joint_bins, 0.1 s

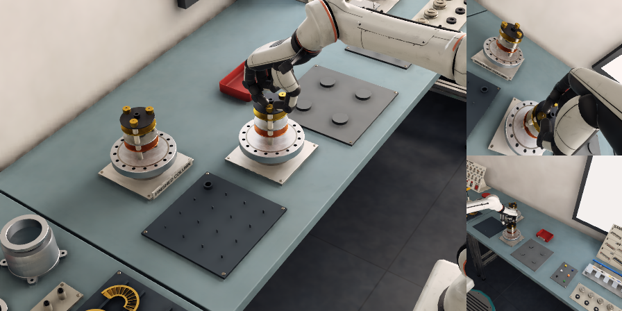R joints 14 -6 102 -13 56 -17, 597 -104 148, -1 1 -100, 98 -20 -1, 0, tips 18 50 154, 26 80 156, 9 62 91, -14 59 81, -31 59 73. Torso joints 335. Base. Camera 3 968 1079, 41 -63 -66, -86 -51 -5

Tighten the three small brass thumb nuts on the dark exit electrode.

124 128 128 115 131 148 0 128 128 128 128 128 128 128 128 128 128 128 128 128 128 128 128 128 128 128
